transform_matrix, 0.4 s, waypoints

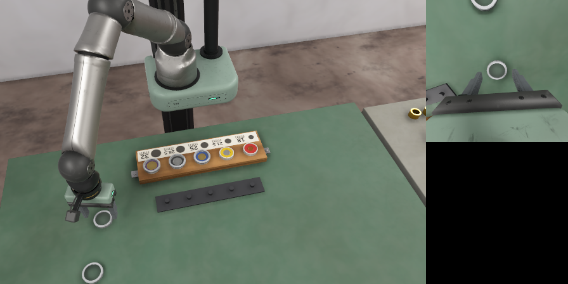R 537 -291 39, 0 0 -100, -26 -97 0, 68. Base. Camera 1066 -98 919, -62 14 -77, 22 98 0
matrix: 0.966 -0.258 0.001 0.537 -0.258 -0.966 0.000 -0.291 0.001 0.000 -1.000 0.039; gripper: 0.068
base: 0.000 0.000 0.000

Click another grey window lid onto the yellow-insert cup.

matrix: 0.964 -0.266 0.002 0.536 -0.266 -0.964 -0.001 -0.290 0.002 0.001 -1.000 0.015; gripper: 0.064
